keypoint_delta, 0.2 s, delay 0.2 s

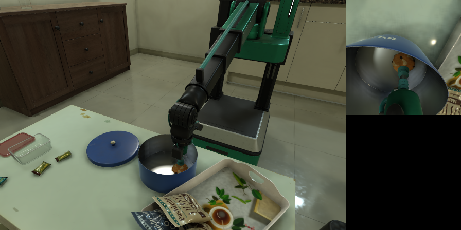R 37 514 524, 0 100 0, 89 0 -46, 0. Camera 548, 1 52 85, 100 -2 0

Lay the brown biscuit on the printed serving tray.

R500511501
